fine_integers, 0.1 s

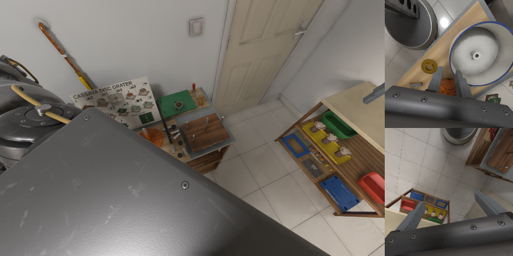R 576 -290 537, 0 0 -100, 0 100 0, 110. L 106 432 149, -1 1 -100, 3 100 1, 28. Base. Head 32 59. Camera 107 36 813, 43 27 -86, 53 -85 0
57619,-29038,53709,0,-31409,-11,11000,10572,43205,14877,-530,-31346,-156,2773,0,0,0,5595,10332

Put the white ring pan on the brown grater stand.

57663,-28998,53697,1,-31415,1,11000,7702,43400,12835,-553,-31415,-15,2773,6,2,-2,5580,10329
